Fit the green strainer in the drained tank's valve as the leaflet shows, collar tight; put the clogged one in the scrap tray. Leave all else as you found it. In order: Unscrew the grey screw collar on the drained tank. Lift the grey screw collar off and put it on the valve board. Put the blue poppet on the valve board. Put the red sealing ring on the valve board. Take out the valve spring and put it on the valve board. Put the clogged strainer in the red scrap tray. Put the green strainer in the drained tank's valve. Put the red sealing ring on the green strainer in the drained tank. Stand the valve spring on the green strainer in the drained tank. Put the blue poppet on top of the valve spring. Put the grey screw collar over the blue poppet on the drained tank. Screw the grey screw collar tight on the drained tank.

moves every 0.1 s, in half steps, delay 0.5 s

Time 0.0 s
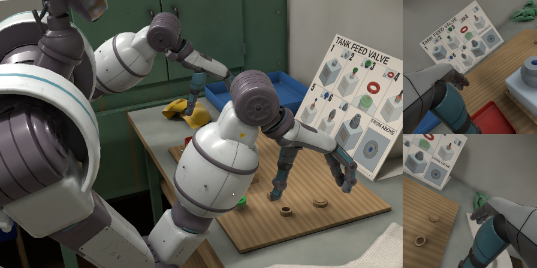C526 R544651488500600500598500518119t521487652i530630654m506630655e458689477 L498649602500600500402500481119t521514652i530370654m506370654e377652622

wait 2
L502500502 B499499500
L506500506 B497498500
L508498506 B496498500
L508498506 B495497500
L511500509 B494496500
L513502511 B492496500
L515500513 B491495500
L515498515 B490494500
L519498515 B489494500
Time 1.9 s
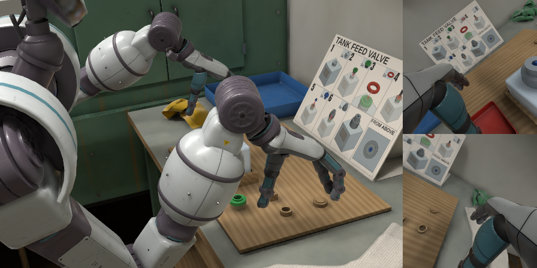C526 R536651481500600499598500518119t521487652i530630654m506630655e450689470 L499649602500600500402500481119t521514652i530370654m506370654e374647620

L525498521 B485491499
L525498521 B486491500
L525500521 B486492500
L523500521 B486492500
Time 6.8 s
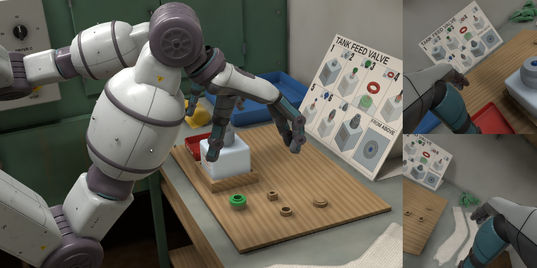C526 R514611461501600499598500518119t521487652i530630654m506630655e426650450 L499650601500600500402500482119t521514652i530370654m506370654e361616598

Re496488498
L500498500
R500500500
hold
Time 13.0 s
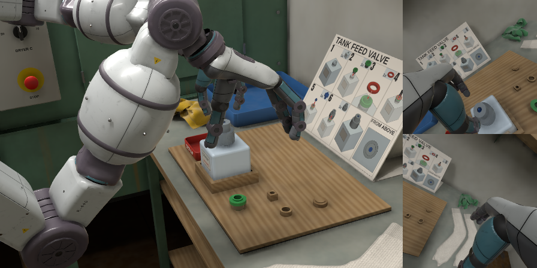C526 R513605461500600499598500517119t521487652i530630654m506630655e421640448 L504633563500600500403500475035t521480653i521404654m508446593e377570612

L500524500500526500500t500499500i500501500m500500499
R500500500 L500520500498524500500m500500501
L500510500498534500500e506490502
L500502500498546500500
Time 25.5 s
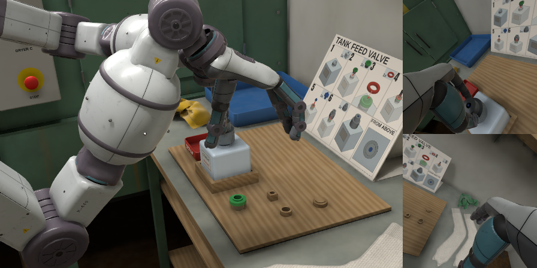C526 R514605461500600499598500517119t521487652i530630654m506630655e421640448 L504643561501600500494500400020t520471653i523417655m509445579e405591597

L498498502500568500500t500503500m500502509
L498500500498584498500i499499500m500500508
L500500500498598498500m500499506e412432549
L500500500496606498500t500499500
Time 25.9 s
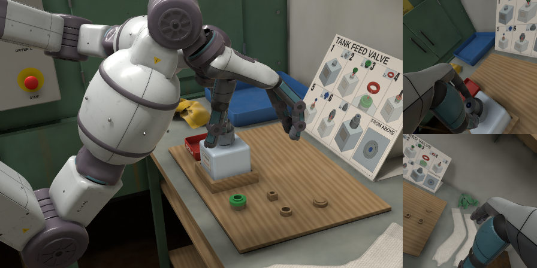C526 R513605461500600499598500517119t521487652i530630654m506630655e421640448 L504643561500600500496500400022t521473653i523415655m509445579e406592597

L500498500496604498500
L498500500496598496500
L500498500494584496500
L500498500494572498500
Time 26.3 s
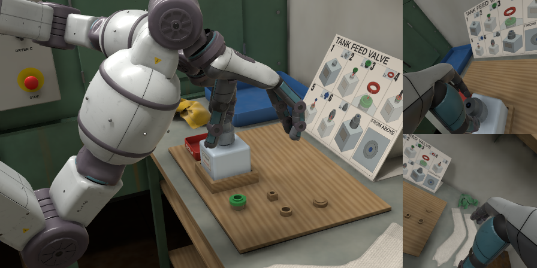C526 R513605461500600499598500517119t521487652i530630654m506630655e421640449 L504643561499600501451500413032t521479653i522406655m509447589e396584604

L500498500496566498500e487462511
L502498500496564498500
L502498502496562498500
L500500500496560500500
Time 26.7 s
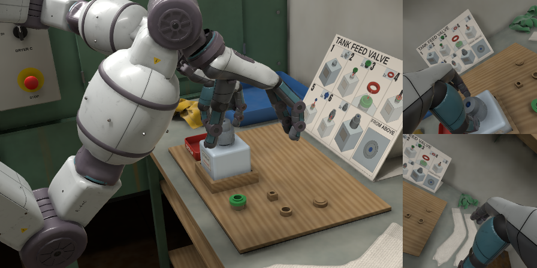C526 R513605461500600499598500517119t521487652i530630654m506630655e421639448 L504643561499600502405500470031t521478653i521407655m509446592e381570611

L500498500496558500500
L502500500498560500500
L502498500498564500500
L502498498496566500500
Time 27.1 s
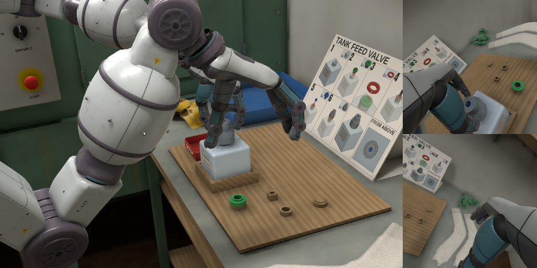C526 R513605461500600499598500517119t521487652i530630654m506630655e421640448 L504643561500600501402499521031t521478653i521407655m509446592e377563613

L502498498498570500500
L502500498498576500500
L502500498498572502500
L502500498500556502500
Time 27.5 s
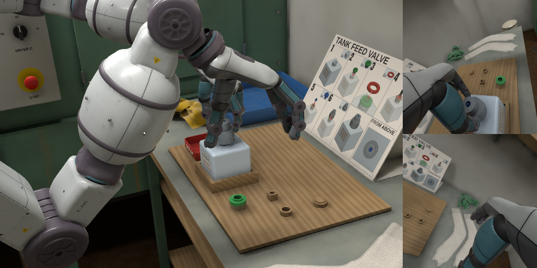C526 R513605461500600499598500517119t521487652i530630654m506630655e421640449 L504643561500600501421499561031t521478653i521407655m509446592e380564613

L500500498500536502500
L500498498500516502500
L500498500
hold
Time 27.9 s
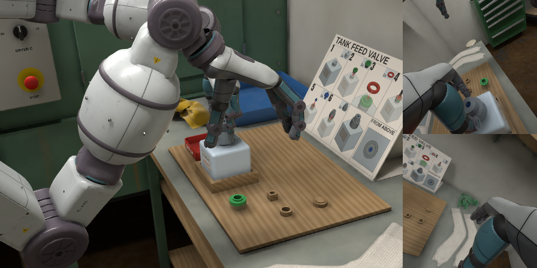C526 R513605461500600499598500517119t521487652i530630654m506630655e421640448 L504643561501600500461500592031t521478653i521407655m509446592e390570610

hold
Lt500497500i501505500
Lt500495500i501507500
Li501507500
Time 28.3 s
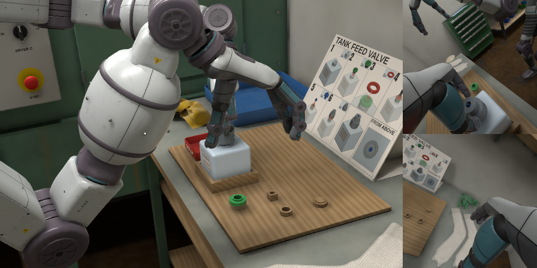C526 R514605461500600499598500517119t521487652i530630654m506630655e421640448 L504643560500600499489501599031t521478653i521407655m509446592e397573607

Lt500496500i501507500
Lt500496500i501507500
Lt500496500i501507500
Lt500496500i500502500
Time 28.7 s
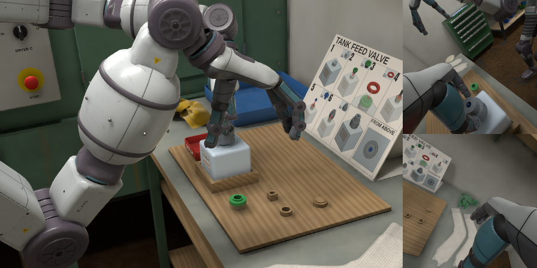C526 R513605461500600499598500517119t521487652i530630654m506630655e421640449 L504643560500600500489500599028t521476653i522409655m509446592e398573607

Lt500498500i500504499
Lt500493499i501509498m500500498
Lt501488497i502515496m500501496
L500502500500490500500t501486497i502516496
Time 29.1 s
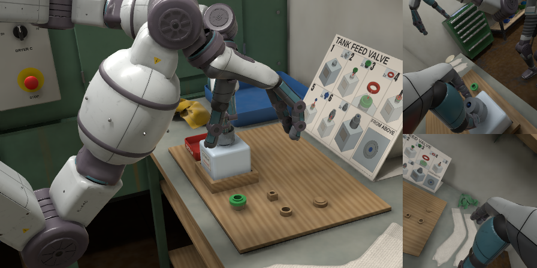C526 R513605461500600499598500517119t521487652i530630654m506630655e421640449 L504643560500600500489500599019t521471653i523417655m509446592e398573607

L500500500500470500500t501485497i502517496m500500496
L500500502500448500500m500500496e453476519
L498500504500428500500m500500496
L498500502500420500500m500500496
L498502502500426500500
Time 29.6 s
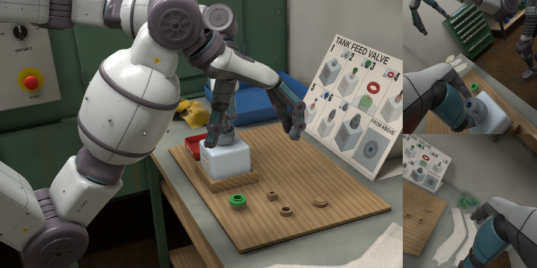C526 R513605461500600499598500517119t521487652i530630654m506630655e421640449 L504643560500600500489500599017t521470653i523419655m509446590e398573607

L498502502502434498500m500500496
L498502502502436498500
L498502502500438500500
L498502502500440500500m500499498
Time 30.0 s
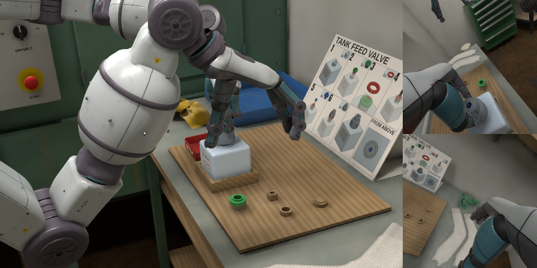C526 R513605461500600499598500517119t521487652i530630654m506630655e421640449 L504643560499600500455500589017t521470653i523420656m509446585e389569610

L498502500502440500500
L498502500502440500500
L498502500502436500500
L498502500502430500500
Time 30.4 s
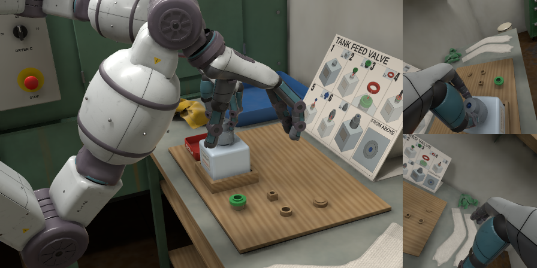C526 R513605461500600499598500517119t521487652i530630654m506630655e421640449 L504643560499600500417500555017t521470653i523420656m509446581e380564613

L498502500502426500500
L498502500504414502500t503484496m500499500
L498502500504402504500
L500502500504394502500e584568463
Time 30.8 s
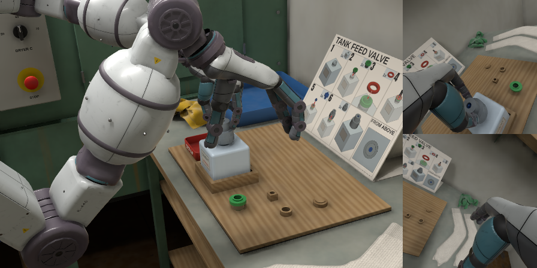C526 R513605461500600499598500517119t521487652i530630654m506630655e421640449 L504643561500600499401500514017t520470653i523420656m509445579e377564613

L500502500504392502500
L500502498502402504500
L500502498502416506500t502488498i502512497
L500502498504436506500t501496499i501504499e564540459
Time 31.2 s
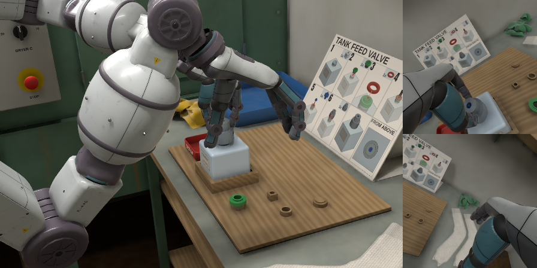C526 R513605461500600499598500517119t521487652i530630654m506630655e421640449 L504642561501600499409500459017t520470653i523420656m509445579e381571611

L500502498504454504500t500501500i500499500
L500502498502476502500
Lt501500500i500499500
Lt501501500i500499500
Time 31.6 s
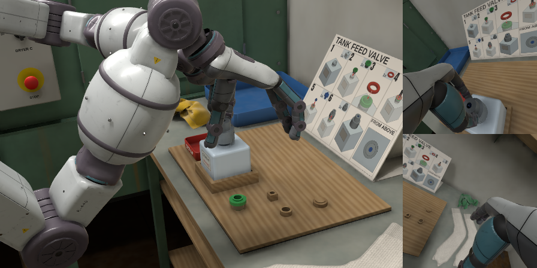C526 R513605461500600499598500517119t521487652i530630654m506630655e421640448 L504642561502600498462499407018t521470653i523420656m509444579e397585603

L498502500500502502500t500503500i499497500
L500502500500522502500t501507500i499492499m500501504
L500502500500544500500t501508500i498487499m500500507e468468530
L500500500498566500500i498486498m500500507
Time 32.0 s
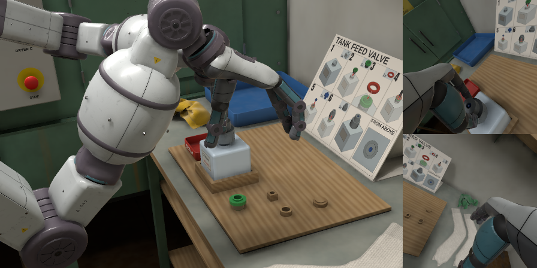C526 R513605461500600499598500517119t521487652i530630654m506630655e421639448 L504642561501600500497500400020t520472653i523418656m509444579e406591597

L500498502498582500500t500502500i499495500m499500507
L500498502498596498500t500499500i500501500m499501506
L498500500496604498500t500498500m500501505e406426547
L498498498496604498500t500498500m500500502
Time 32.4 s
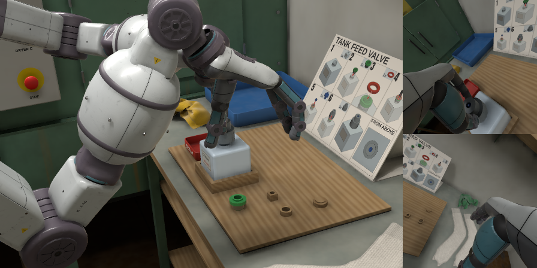C526 R514605461500600499598500517119t521487652i530630654m506630655e421639448 L504643561500600500490500400025t521475653i522415655m509444580e405590597

L500496500496600496500m500500502
L500500500494588496500t500499500
L502498502494574496500
L502498500496566498500e486466509
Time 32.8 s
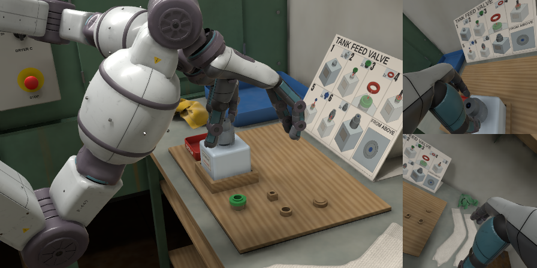C526 R513605461500600499598500518119t521487652i530630654m506630655e421639449 L504643561499600501437500422034t521480653i521405655m508445589e393580606

L500500500496564498500
L502498500496562498500
L500500502496558500500
L502498500496558500500
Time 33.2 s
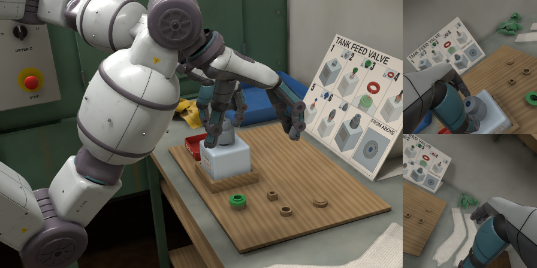C526 R513605461500600499598500517119t521487652i530630654m506630655e421639448 L504643561499600501401499483032t521478653i521406654m508446592e379568612

L502500500498562500500
L502500498498564500500e534510494
L502498498496566500500
L502498498498568500500
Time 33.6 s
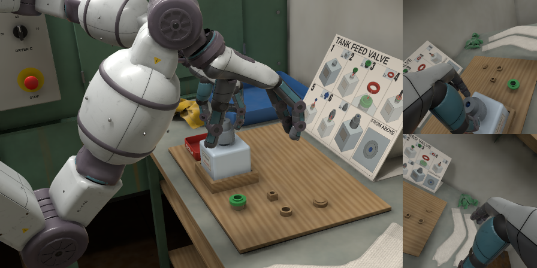C526 R513605461500600499598500517119t521487652i530630654m506630655e421639448 L504643561500600501405500531031t521478653i521406654m508446593e377563614

L502498498498574500500
L500500498498572502500
L502498498500558502500
L502500498500540502500
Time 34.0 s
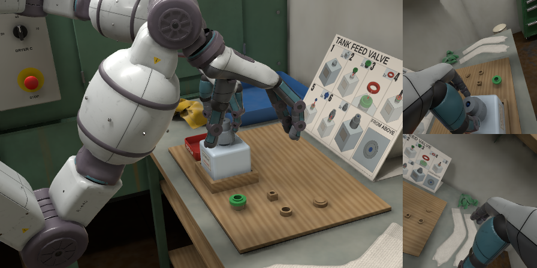C526 R513605461500600499598500517119t521487652i530630654m506630655e421640448 L504643561500600501428500569031t521478653i521406654m508446593e382564613

hold
L500500500500506502500
hold
hold
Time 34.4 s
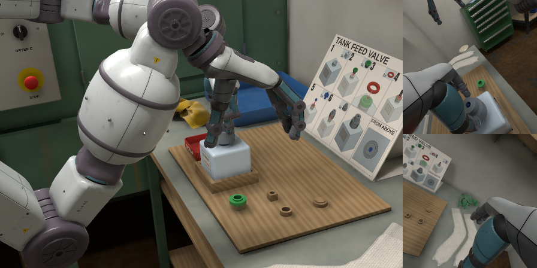C526 R513605461500600499598500517119t521487652i530630654m506630655e421640449 L504643560501600499472501596031t521478653i521406654m508446593e393570609

L500500500t500497500i500502500
Lt500495500i501505500
hold
Lt500496500i501504500
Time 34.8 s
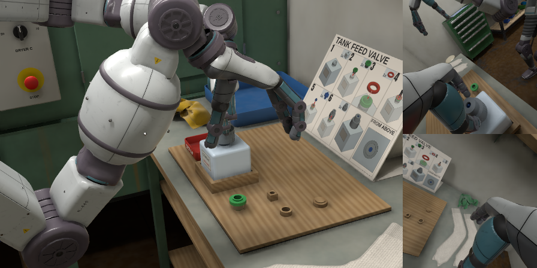C526 R513605461500600499598500517119t521487652i530630654m506630655e421640449 L504643560500600499490501599031t521478653i521406654m508446593e398572607

Lt500496500i500504500
Lt500496500i500504500
Lt500496500i500504500
Lt500501500i500504500
Li500504500
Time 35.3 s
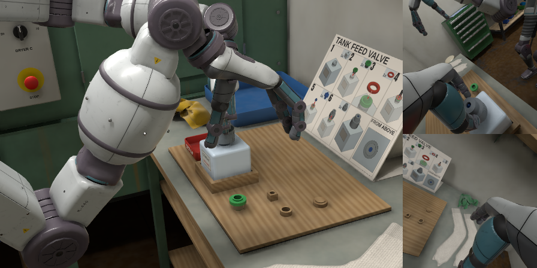C526 R513605461500600499598500517119t521487652i530630654m506630655e421640449 L504643560500600500490500599026t522474653i522410654m508446593e398572607

Li501504500
L500500500500492500500t500497500i500501500
L500500500500470500500t501491499i501505499m500500498
L500500502500448500500t501486497i501510497m500501496
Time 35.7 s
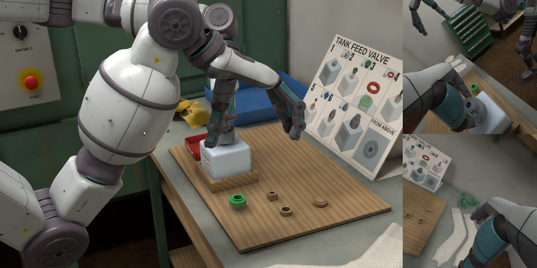C526 R513605461500600499598500517119t521487652i530630654m506630655e421640449 L504643560500600500490500599020t522470654i523414655m508446593e398572607

L498500502500428500500t501485497i501513497
L498500502500420500500t502485497i502514497m500500496
L498500500500426498500i502515496m500500496
L500500502500434498500m500500496
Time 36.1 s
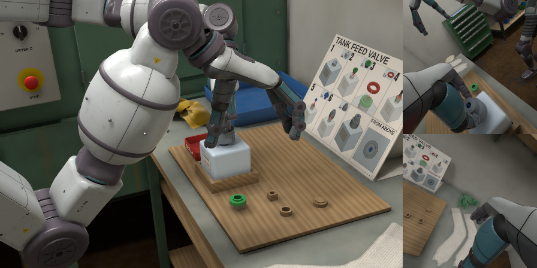C526 R513605461500600499598500517119t521487652i530630654m506630655e421640449 L504643560500600500488500599020t521472654i523417655m508446593e397572608

L500500502502436500500m500500496
L498500500502438500500
L498500500502440498500t500486497i502514497m500500496
L498500500500440498500
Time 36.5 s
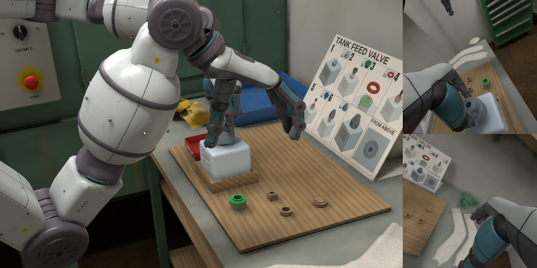C526 R513605461500600499598500517119t521487652i530630654m506630655e421640449 L504643560499600500443499582017t521469653i523417655m509446588e386568611

L498500500500440500500t501486497i502515496m500499497
L500502502502436500500
L500502502502430500500
L500500502502426500500
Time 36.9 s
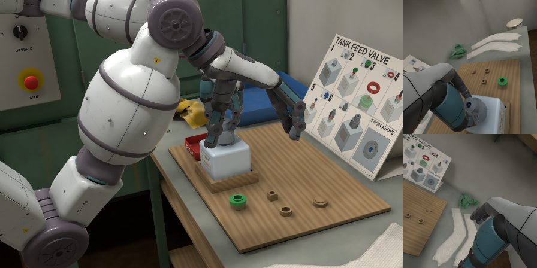C526 R513605461500600499598500517119t521487652i530630654m506630655e421640449 L504642561499600500412499547017t522469653i523417655m509446583e379564613

L500500500502416502500
L500500500504402502500
L500500500504394502500e584564465
L500502500504392504500
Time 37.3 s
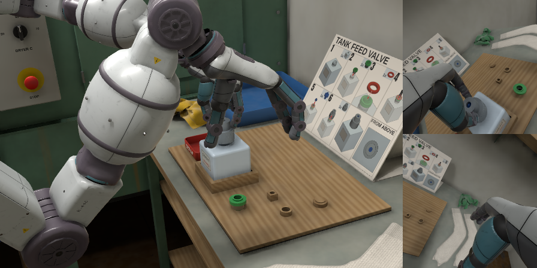C526 R513605461500600499598500517119t521487652i530630654m506630655e421640449 L504642561500600499400500503017t521469653i523417655m509445580e377565613

L500500500504400504500
L500502498504414504500t501489497i502512497m500499499
L500500500504434504500t501496499i501504499e564540459
L500500500502454504500t501500500i500499500m500501500
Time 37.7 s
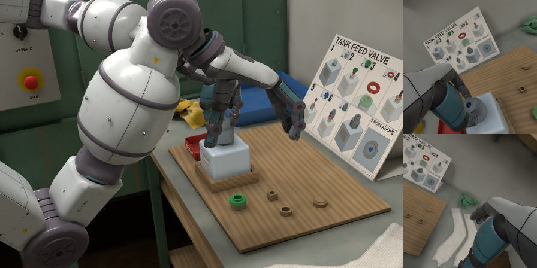C526 R513605461500600499598500517119t521487652i530630654m506630655e421640449 L504642561501600498417500444017t521469653i523417655m509445580e384574610

L500500500502474504500t501500500m500501501
Li499499500
L500500500t501500500i499499500
L500500500500502500500t500502500i499497500
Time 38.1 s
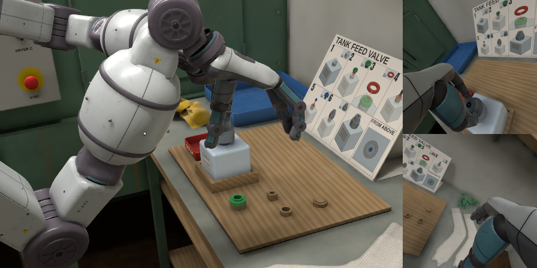C526 R514605461500600499598500517119t521487652i530630654m506630655e421640448 L504642561502600499475500403018t521469653i523418655m509445579e401587601

L500500500500520500500t500506500i499494500m500500503
L500500502500542500500t501509500i499492500m500500507
L500500502500564500500t500505500m500501509e448456539
L498500500498580500500t500501500m500500507
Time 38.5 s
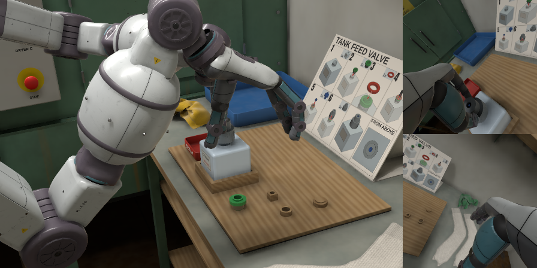C526 R513605461500600499598500517119t521487652i530630654m506630655e421639448 L503642561500600500497500400020t521471653i523416655m509445580e407591597

L500500500496594498500m500500506
L500500500496604498500e408428547
L498498500496604498500
L500498500496600496500m500500501
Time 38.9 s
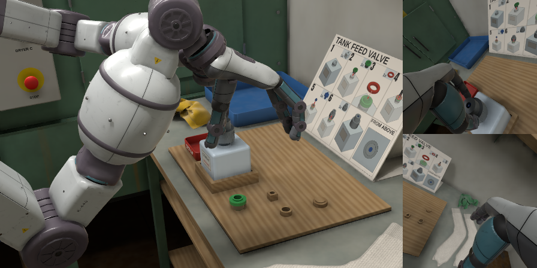C526 R514605461500600499598500517119t521487652i530630654m506630655e421639448 L504642561500600501482501402028t521476653i522410655m509445583e404588599

L500500498494590496500
L500498500494576498500
L500498500496566498500e481462511
L500500502496564498500
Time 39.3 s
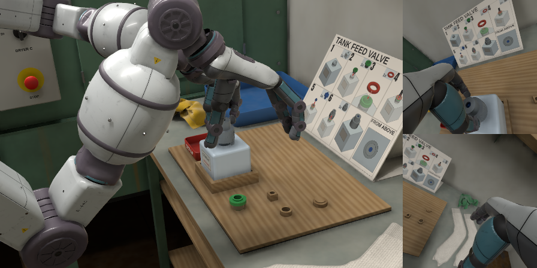C526 R513605461500600499598500517119t521487652i530630654m506630655e421639448 L504643561499600501425500434031t521478653i522407655m509446592e389576608

L502498500496562498500
L502500500496560498500
L500500500496558500500
L500500500496560500500
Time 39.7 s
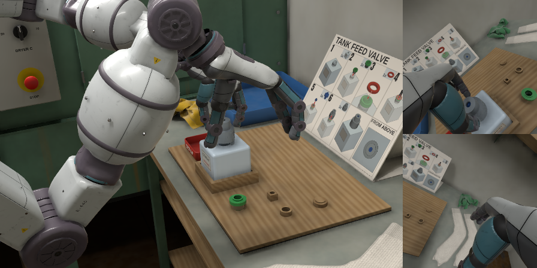C526 R513605461500600499598500517119t521487652i530630654m506630655e421639448 L504642561499600501400499495031t521478653i522407655m509446592e378566613

L502498498498564500500
L502498498498566500500
L502498498498568500500
L502500498498574502500
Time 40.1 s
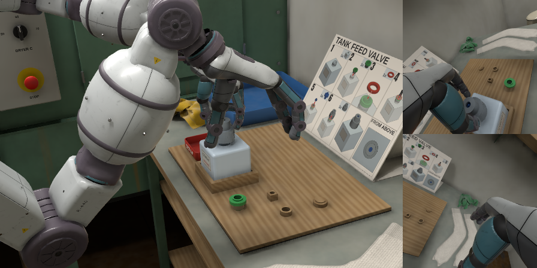C526 R513605461500600499598500517119t521487652i530630654m506630655e421639448 L504642561500600501408500540031t521478653i522407655m509446592e378562614

L502500498498574502500
L502500498498560502500
L500500498500540502500
L500498498500520502500
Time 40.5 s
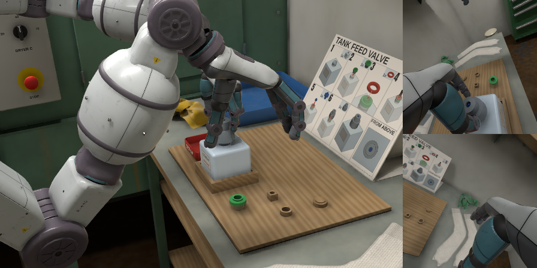C526 R513605461500600499598500517119t521487652i530630654m506630655e421639448 L504642561500600501436500577031t521478653i522407655m509446592e383565612

hold
hold
hold
L500502500t500497500i500503500
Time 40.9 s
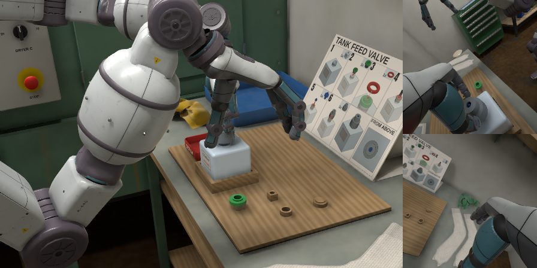C526 R514605461500600499598500517119t521487652i530630654m506630655e421640448 L504642560501600499481501598031t521478653i522407655m509446592e395571608

Lt500494500i501506500
Li501506500
Lt500495500i501506500
Lt500496500i500506500
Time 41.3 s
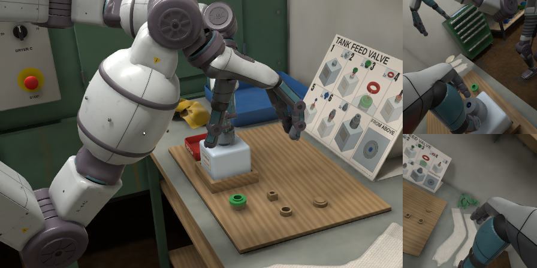C526 R513605461500600499598500517119t521487652i530630654m506630655e421639448 L504642560500600499490501599031t521478653i522407655m509446592e398572607

Lt500496500i500506500
Lt500500499i501506500
Lt500495499i501504499
Lt500490498i501509498m500500497
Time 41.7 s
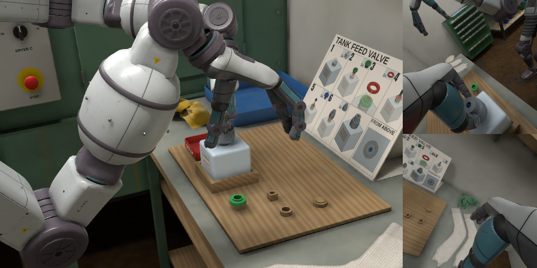C526 R513605461500600499598500517119t521487652i530630654m506630655e421639448 L504642560500600499490500599023t521472653i523412655m509446592e398572607

L500500500t501484497i502513496m500501496
L500500500500494500500
L500500500500474500500t501484496i502514496m500500496
L500500500500452500500t502484497m500500496e457478518
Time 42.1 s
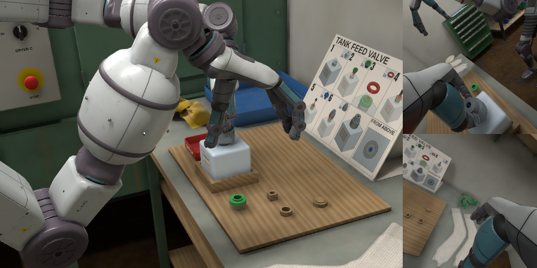C526 R513605461500600499598500517119t521487652i530630654m506630655e421639448 L504642560500600499490501599020t521471653i523417655m509446592e398572607

L498500502502430500500t503485497m500500496
L498500502500420500500m500500496
L500500502500424498500
L500500502500432498500m500500496
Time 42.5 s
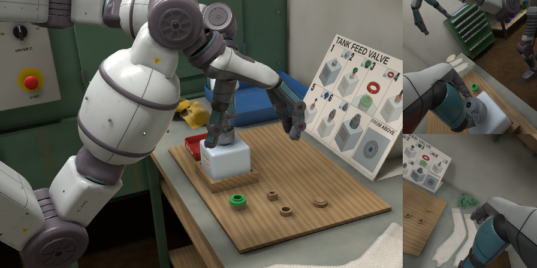C526 R513605461500600499598500517119t521487652i530630654m506630655e421639448 L504643560500600500485500599017t521469653i523418655m509447589e397572607

L498500502500436498500
L498500502500438498500
L498500502502440498500t504485497m500498498
L500502500502442500500
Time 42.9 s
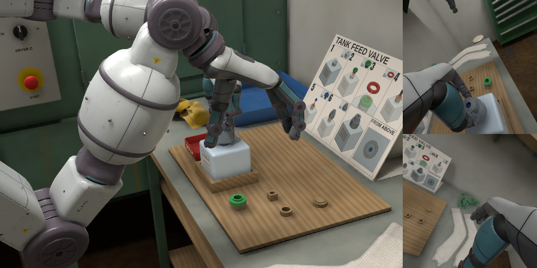C526 R513605461500600499598500517119t521487652i530630654m506630655e421640449 L504642560499600500439499579016t520469653i523418655m509446583e387567611

L500502502502440500500
L498502502502436500500
L498502502502432500500
L500500502502428500500
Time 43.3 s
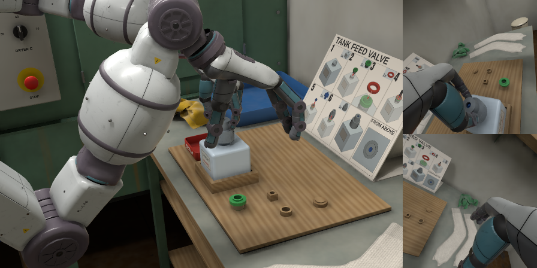C526 R513605461500600499598500517119t521487652i530630654m506630655e421640449 L504642561499600499410500543016t520469653i523418655m509446580e378563613

L500502500502416500500
L500502500504402502500
L500500502504394502500e580566466
L500500500504392502500
